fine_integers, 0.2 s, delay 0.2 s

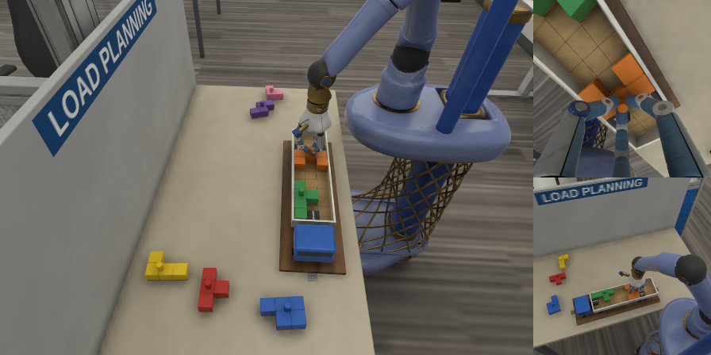R 356 239 98, 0 1 -100, 39 -92 -1, 10, tips 0 -13 146, 12 7 146, -11 6 146. Base. Camera 452 1045 803, 4 -69 -72, -100 -6 1
35552,23923,9801,-30718,-6294,-32,972,0,-1255,14585,1199,703,14610,-1068,574,14638,0,0,0

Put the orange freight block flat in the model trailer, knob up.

35559,23840,9783,-30710,-6287,-37,1818,0,-1780,14626,1607,917,14653,-1452,767,14675,-16,-1,3
